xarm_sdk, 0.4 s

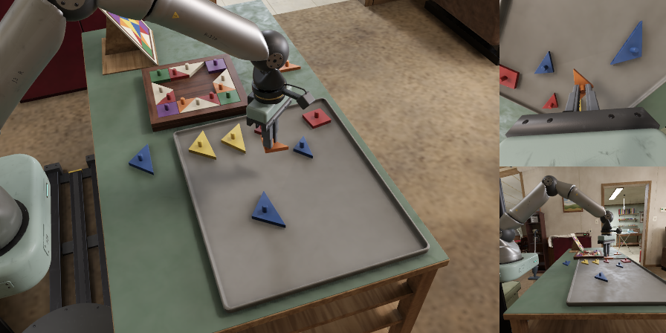R 637 53 98, 0 0 -100, -75 -66 0, 11. Base. Camera 395 -687 800, 18 68 -71, 95 -29 -5
arm.set_servo_cartesian([637.5, 53.5, 97.6, 179.9, 0.0, -48.7])
arm.set_gripper_position(84)
base.move(0.0, 0.0, 0.0)

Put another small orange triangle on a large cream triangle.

arm.set_servo_cartesian([626.4, 119.4, 99.2, 179.8, 0.0, -32.7])
arm.set_gripper_position(0)
